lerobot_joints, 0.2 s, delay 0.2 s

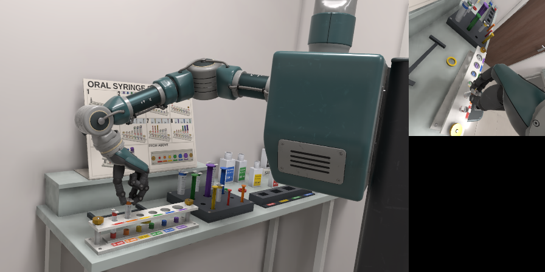R joints 95 3 -115 77 -73 102 0, 482 19 108, -7 7 -100, -37 -93 -4, 7, tips 15 35 125, 24 55 126, 6 58 126, -10 42 56, -22 42 51. Torso joints 756. Base. Camera -87 645 411, 50 -85 -15, -85 -52 10
{"j1.pos": 95.3, "j2.pos": 2.9, "j3.pos": -115.0, "j4.pos": 76.9, "j5.pos": -73.1, "j6.pos": 102.0, "j7.pos": 0.0, "grip.pos": 7, "thumb_x.pos": 15.3, "thumb_y.pos": 34.5, "thumb_z.pos": 124.7, "index_x.pos": 23.8, "index_y.pos": 55.2, "index_z.pos": 125.8, "middle_x.pos": 6.0, "middle_y.pos": 58.1, "middle_z.pos": 125.5, "ring_x.pos": -9.9, "ring_y.pos": 42.2, "ring_z.pos": 56.3, "little_x.pos": -21.8, "little_y.pos": 41.8, "little_z.pos": 51.1, "t1.pos": 755.5, "forward.pos": 0.0, "left.pos": 0.0, "turn_left.pos": 0.0}

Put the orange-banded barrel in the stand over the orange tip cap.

{"j1.pos": 94.2, "j2.pos": 2.6, "j3.pos": -115.5, "j4.pos": 76.4, "j5.pos": -73.8, "j6.pos": 101.2, "j7.pos": 0.0, "grip.pos": 0, "thumb_x.pos": 16.2, "thumb_y.pos": 45.8, "thumb_z.pos": 121.5, "index_x.pos": 22.3, "index_y.pos": 49.4, "index_z.pos": 123.8, "middle_x.pos": 5.7, "middle_y.pos": 52.6, "middle_z.pos": 123.4, "ring_x.pos": -10.0, "ring_y.pos": 42.4, "ring_z.pos": 56.2, "little_x.pos": -21.5, "little_y.pos": 41.8, "little_z.pos": 51.0, "t1.pos": 755.5, "forward.pos": 0.1, "left.pos": 0.0, "turn_left.pos": 0.0}
